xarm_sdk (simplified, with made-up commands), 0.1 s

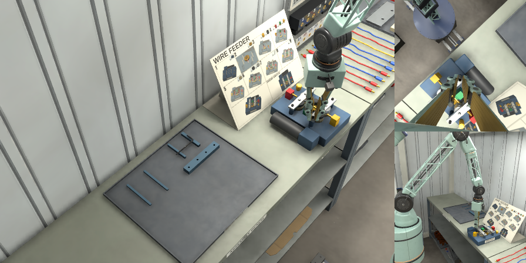R 611 -149 890, 0 0 -100, 77 63 0, 15. Base. Camera 122 929 2099, 46 -46 -76, -73 -69 -3
arm.set_servo_cartesian([611.0, -149.1, 889.7, 179.9, -0.1, 129.3])
arm.set_gripper_position(70)
base.move(0.0, 0.0, 0.0)

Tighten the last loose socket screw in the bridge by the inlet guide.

arm.set_servo_cartesian([611.2, -149.3, 889.5, 180.0, -0.1, 147.8])
arm.set_gripper_position(68)
